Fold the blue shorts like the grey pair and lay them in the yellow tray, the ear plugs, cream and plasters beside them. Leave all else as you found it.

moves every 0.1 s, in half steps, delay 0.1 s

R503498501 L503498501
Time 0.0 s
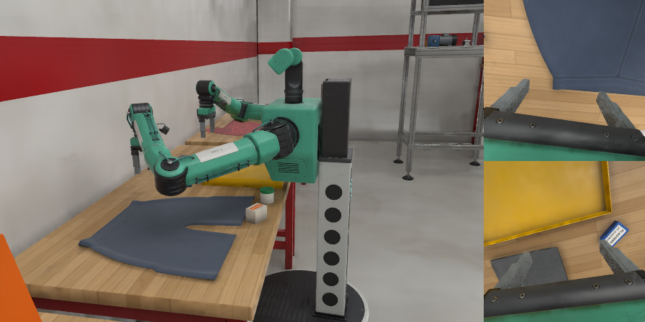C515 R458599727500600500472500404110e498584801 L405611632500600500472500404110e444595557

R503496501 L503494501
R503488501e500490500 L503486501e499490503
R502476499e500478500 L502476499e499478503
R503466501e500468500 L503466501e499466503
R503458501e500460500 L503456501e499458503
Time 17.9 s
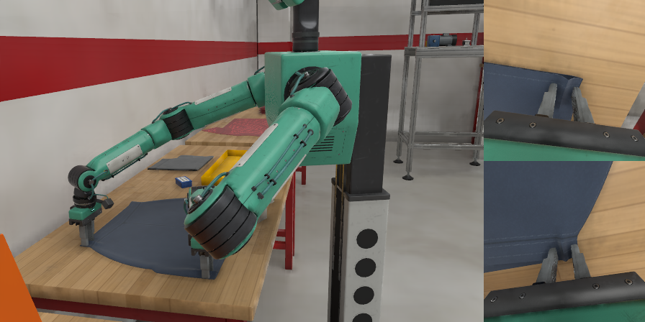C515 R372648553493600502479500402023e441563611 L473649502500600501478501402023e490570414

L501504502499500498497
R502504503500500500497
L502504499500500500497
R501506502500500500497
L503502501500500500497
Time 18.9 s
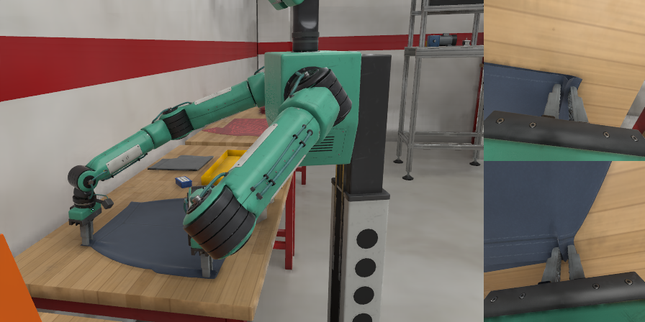C515 R372648553493600502479500402012e441563611 L473649502500600500478500402012e490571414

L503504501500500500497
hold
L501504502500500500497
hold
hold
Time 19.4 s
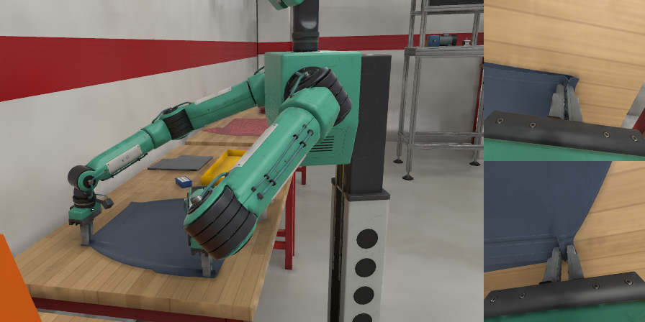C515 R372648553493600502479500402011e441563611 L473649502500600500478500402003e490570414

hold
R502506503
hold
hold
R502504503
hold
hold
L503502501
R502506503
L503504501
R502504503
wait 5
R502504503500502500495
R502504503500502500495
R502506503
hold
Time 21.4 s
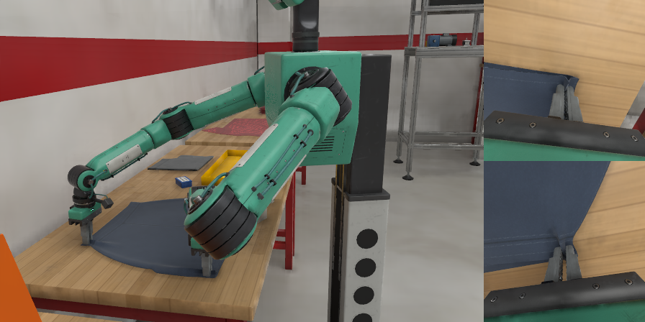C515 R372648553494600501479500402007e441563611 L473649502500600501478500402003e490570414

hold
R503500505 L503492508499500498500
R504494507 L501480513
R506488510 L499462517
R507482512499498503490 L499450517
R506478513 L503446520498498501500
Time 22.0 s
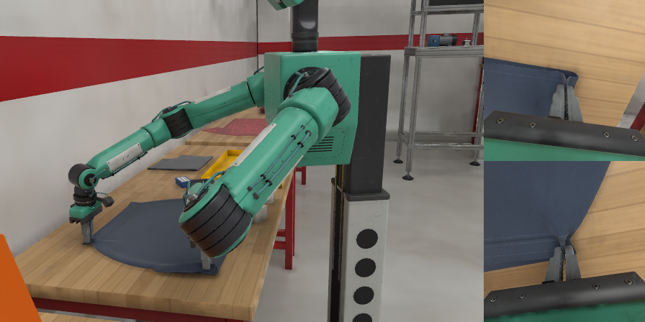C515 R373647554493600502479500402005e441562613 L473643505500600500478500402003e488570415

R506478510500500500500 L505446523
R505478511 L506448525
R505478508 L504450526499500498500e469484519
R504478510 L504450526e468482520
R505478511 L505450527
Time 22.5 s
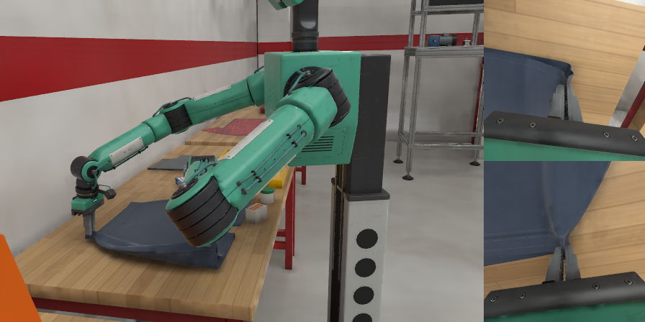C515 R374642556493600501479500402005e441559619 L473631510500600499479500402003e482567419

R505478511 L506448529
R504478510 L506446532
R504478510 L506450532
R506478510 L504452533
R508478509 L506454532
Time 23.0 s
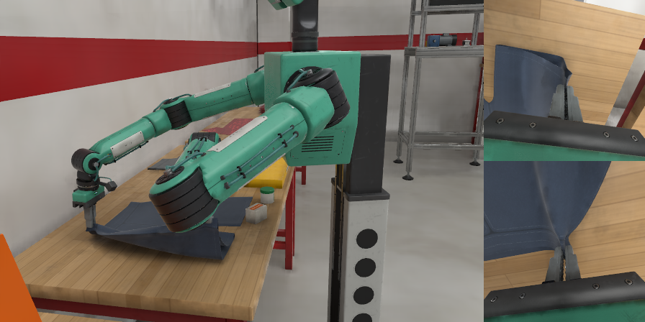C515 R375636559493600501479500402005e440556623 L474616518501600499479499402003e474563426

R506478510 L508452532
R504478510 L511454536
R504478510 L511458540
R505478511 L508462542
R506478513 L508462542e466480547
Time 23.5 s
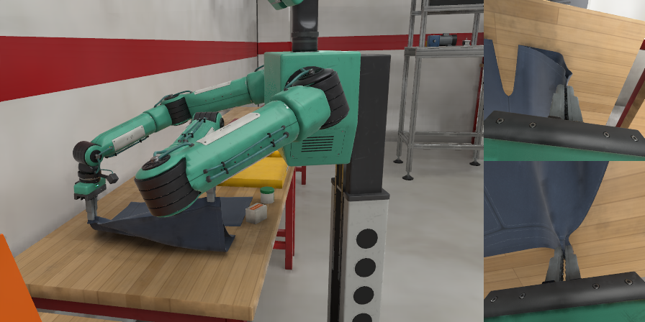C515 R375630561493600501479500402005e440553628 L476604528501600499479499402003e465561437

R507480512 L507464545e461462548
R507480512 L508464547e461450550
R506480513 L511468548e466462552
R504480514 L514470545
R505484511 L511474536
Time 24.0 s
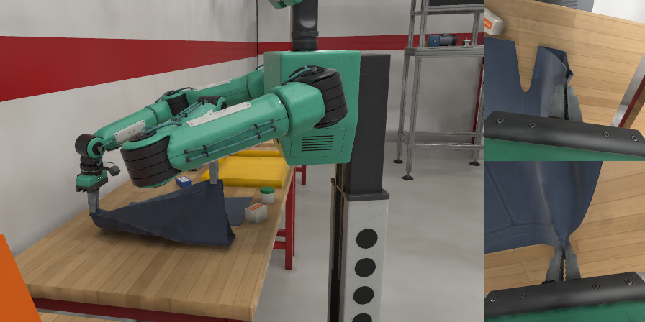C515 R377625565493600501479500402005e440550632 L478595540501600499479499402003e455552451

R504488507 L509480525
L506490513
hold
L502498499
hold
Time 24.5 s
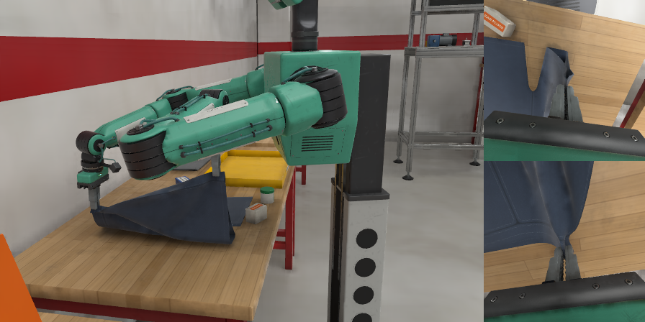C515 R377624566493600501479500402005e440549634 L479592545501600499479499402003e451550459

R503498501
hold
L503498498
hold
hold
hold
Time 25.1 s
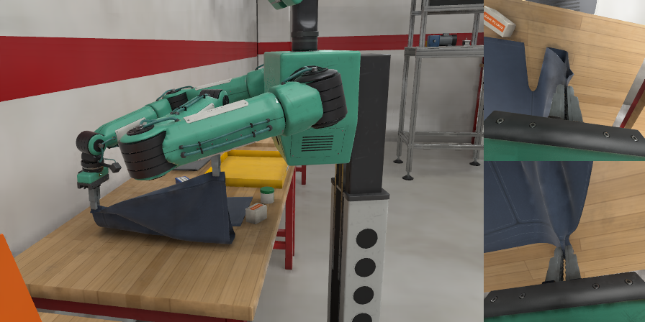C515 R377624566493600501479500402005e440549634 L479591545501600499479499402003e452550458

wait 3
B498493500
B494481500
R503496505 B491469501
B487458501
B485449500
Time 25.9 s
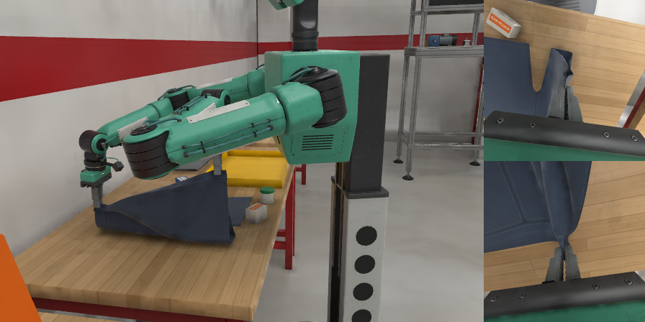C515 R378624570493600502479501402005e442549642 L480592549501600500479500402003e453550466

B483443500
B483441501
B483442501
B484446500
B486454500
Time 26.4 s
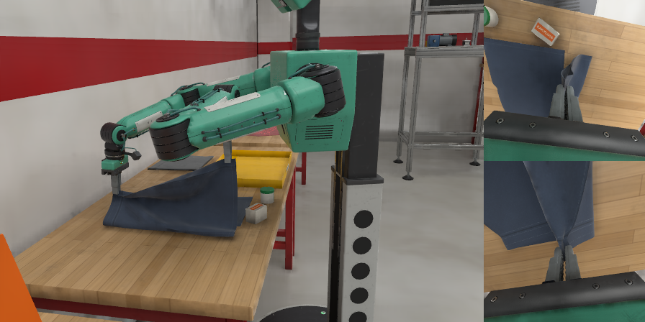C515 R385624604493600501480500402005e448549672 L487591583501600499479499402003e460550496

B489464500
B492475500
B497488500
hold
hold
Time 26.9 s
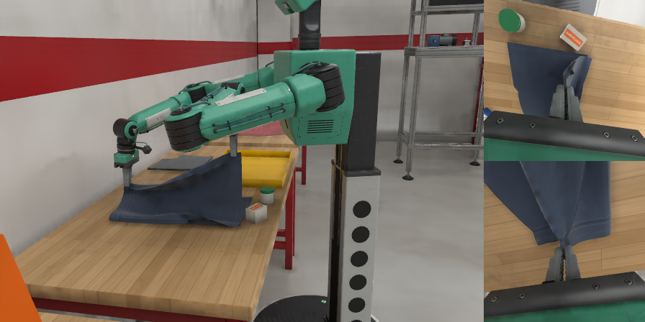C515 R389624621493600501480500402005e452549689 L491591601501600499480499402003e464550513

hold
hold
hold
hold
hold
